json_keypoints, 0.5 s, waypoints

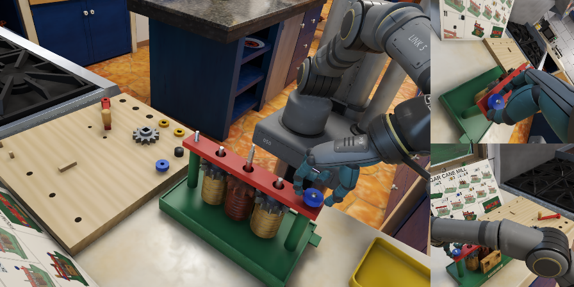R 501 205 164, -1 -1 -100, 34 -94 0, 19, tips 13 18 105, 13 61 106, 6 37 62. Base. Camera 846 267 471, -63 -48 -61, -67 74 11
{"arm": {"points": [502.3, 206.0, 283.8, 494.3, 223.2, 163.8, 507.4, 186.9, 163.9], "thumb": [12.8, 17.8, 104.6], "index": [12.6, 61.4, 105.6], "middle": [5.6, 36.6, 62.1]}, "base": [0.0, 0.0, 0.000]}

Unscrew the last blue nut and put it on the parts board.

{"arm": {"points": [502.3, 205.9, 283.6, 497.5, 214.3, 163.5, 504.3, 195.5, 163.6], "thumb": [13.9, 34.9, 101.2], "index": [14.6, 43.8, 101.3], "middle": [5.7, 36.6, 58.0]}, "base": [0.2, 0.0, 0.000]}
